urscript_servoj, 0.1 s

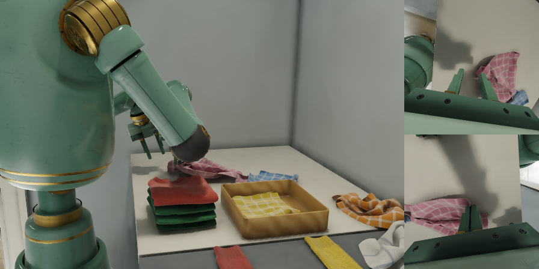R joints 37 17 -59 110 84 -131 57, 360 -45 871, 5 7 -100, -84 54 -1, 2. L joints 14 14 -49 123 51 -131 -14, 344 68 870, 33 -3 -94, 86 -39 32, 36. Torso joints 380. Base. Camera -233 -977 1222, 58 78 -24, 81 -59 1
servoj([0.6377, 0.3014, -1.0330, 1.9178, 1.4708, -2.2931, 1.0005]) # right
rq_move(251) # right
servoj([0.2505, 0.2428, -0.8533, 2.1461, 0.8817, -2.2944, -0.2417]) # left
rq_move(171) # left
set_torso([0.380])
set_base([0.000, 0.000, 0.0000])

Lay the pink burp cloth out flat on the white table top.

servoj([0.6002, 0.3796, -1.0335, 2.0073, 1.4842, -2.2769, 0.9067]) # right
rq_move(255) # right
servoj([0.2502, 0.2425, -0.8539, 2.1463, 0.8810, -2.2953, -0.2411]) # left
set_base([0.000, 0.000, -0.0001])
